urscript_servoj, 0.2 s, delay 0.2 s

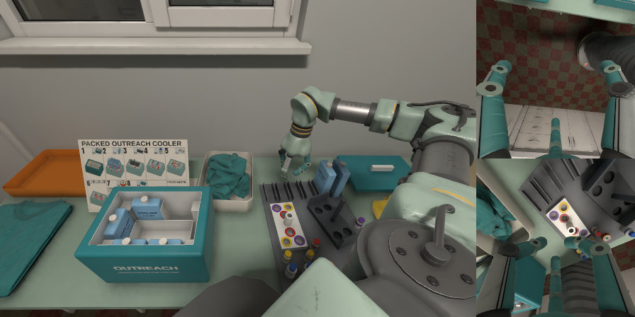R joints 83 86 -89 106 -118 100 2, 370 -490 242, 0 9 -100, -98 22 2, 33, tips 0 -24 146, 21 12 146, -21 12 146. L joints -14 133 17 85 -85 112 -119, 411 464 542, 0 0 -100, 0 -100 0, 142, tips 0 82 147, 71 -41 147, -71 -41 147. Torso joints 485. Base. Head -38 41. Camera 91 -53 729, 59 -46 -66, -62 -79 0
servoj([1.4536, 1.4952, -1.5502, 1.8518, -2.0640, 1.7458, 0.0337]) # right
rq_move(196) # right
set_thumb([0.000, -0.024, 0.146]) # right
set_index([0.021, 0.012, 0.146]) # right
set_middle([-0.021, 0.012, 0.146]) # right
servoj([-0.2434, 2.3203, 0.2886, 1.4806, -1.4840, 1.9530, -2.0803]) # left
rq_move(0) # left
set_thumb([0.000, 0.082, 0.147]) # left
set_index([0.071, -0.041, 0.147]) # left
set_middle([-0.071, -0.041, 0.147]) # left
set_torso([0.485])
set_base([0.000, 0.000, 0.0000])
set_head([-0.6650, 0.7199])

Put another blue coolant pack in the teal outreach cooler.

servoj([1.4245, 1.5821, -1.5260, 1.5355, -2.0209, 1.7339, -0.4958]) # right
rq_move(197) # right
set_index([0.022, 0.012, 0.147]) # right
servoj([-0.2450, 2.3210, 0.2891, 1.4796, -1.4838, 1.9527, -2.0804]) # left
set_base([0.000, 0.000, 0.0002])
set_head([-0.6621, 0.7196])
